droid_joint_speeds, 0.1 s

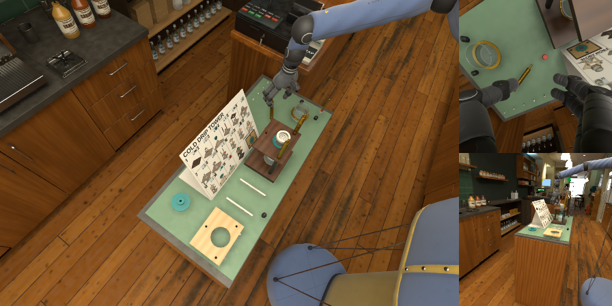R joints 98 53 -118 95 -68 3 71, 765 -444 1046, 0 1 -100, 49 87 1, 62, tips 0 -43 170, 15 42 173, -15 41 171. Torso joints 926. Base. Camera 583 354 1910, 21 -43 -88, -83 -56 8

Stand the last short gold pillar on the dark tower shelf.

[-0.02, 0.02, -0.05, -0.09, 0.05, 0.00, 0.60, 0.65, 0.000, 0.000, 0.000, 0.000, -0.016, -0.020, 0.000, -0.016, -0.019, -0.029, 0.000, 0.000, 0.00]
